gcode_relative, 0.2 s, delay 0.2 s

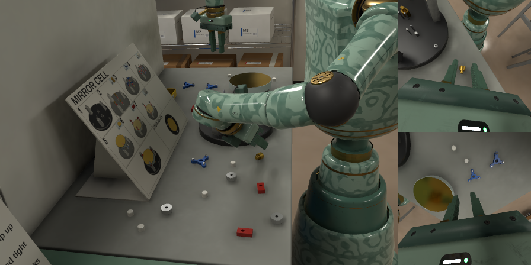R 385 -334 157, 0 0 -100, 72 -70 0, 27. L 335 185 57, -56 -41 -72, -59 81 0, 31. Base. Camera 494 1086 587, -1 -88 -48, -100 5 -8

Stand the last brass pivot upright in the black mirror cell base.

T2 G91 G1 X0.4 Y-0.2 Z-5.2
